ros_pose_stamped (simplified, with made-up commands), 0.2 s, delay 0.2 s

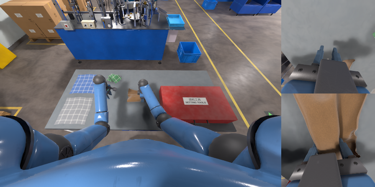R 549 -19 819, 1 0 -100, 100 -1 1, 67. L 521 280 901, 3 0 -100, 94 -34 3, 30. Base. Head 0 58. Camera 99 0 1616, 53 0 -85, 0 -100 0
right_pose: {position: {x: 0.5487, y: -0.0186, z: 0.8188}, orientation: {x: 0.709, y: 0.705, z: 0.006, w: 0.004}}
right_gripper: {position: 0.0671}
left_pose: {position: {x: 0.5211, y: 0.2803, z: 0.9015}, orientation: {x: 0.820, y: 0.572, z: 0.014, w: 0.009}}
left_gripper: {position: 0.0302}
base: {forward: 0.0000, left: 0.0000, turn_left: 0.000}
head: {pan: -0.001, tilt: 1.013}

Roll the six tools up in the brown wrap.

right_pose: {position: {x: 0.5408, y: -0.0198, z: 0.8330}, orientation: {x: 0.708, y: 0.703, z: 0.047, w: 0.044}}
right_gripper: {position: 0.0614}
left_pose: {position: {x: 0.5211, y: 0.2803, z: 0.9016}, orientation: {x: 0.820, y: 0.572, z: 0.014, w: 0.009}}
base: {forward: 0.0001, left: 0.0000, turn_left: 0.001}
